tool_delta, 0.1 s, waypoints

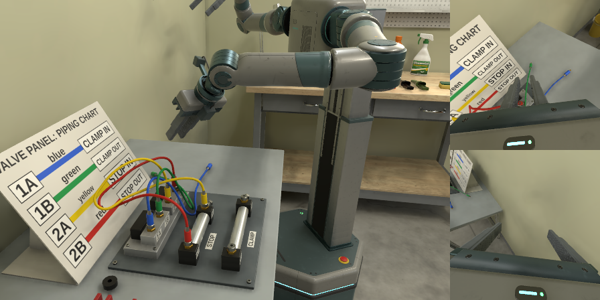R -115 66 1732, -68 64 -36, -57 -16 80, 128. L -134 351 890, -52 76 40, 71 13 69, 28. Base. Camera 549, 0 41 91, 100 0 0

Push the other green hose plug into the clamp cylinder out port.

R500500501500500500500 L538530604487495518500 B500500499
